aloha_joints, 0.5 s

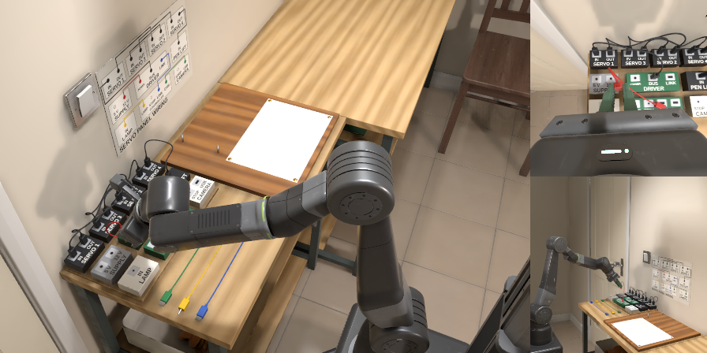R joints -18 25 85 -21 37 28, 656 82 122, 61 -3 -80, 4 -100 7, 14. Torso joints 251. Base. Camera 99 615 1045, 27 -63 -72, -91 -40 1
[-0.320, 0.429, 1.477, -0.375, 0.651, 0.487, 0.13, 0.251, 0.000, 0.000, 0.000]

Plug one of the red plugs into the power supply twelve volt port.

[-0.320, 0.553, 1.477, -0.441, 0.483, 0.641, 0.00, 0.251, 0.000, 0.000, 0.000]
